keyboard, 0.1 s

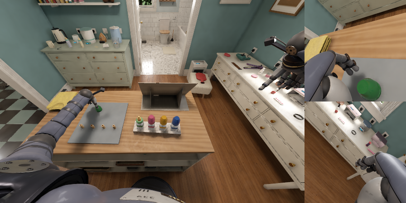R 556 301 370, 0 100 0, 97 0 23, 96, tips 15 -12 123, 21 106 124, 4 106 125, -13 107 122, -28 104 102. L -455 623 533, 1 100 0, 63 -1 -78, 60, tips 15 -9 124, 24 -84 125, 6 -84 125, -10 -40 66, -21 -39 60. Base. Camera 705, 0 74 67, 100 0 0

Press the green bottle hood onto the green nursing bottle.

-
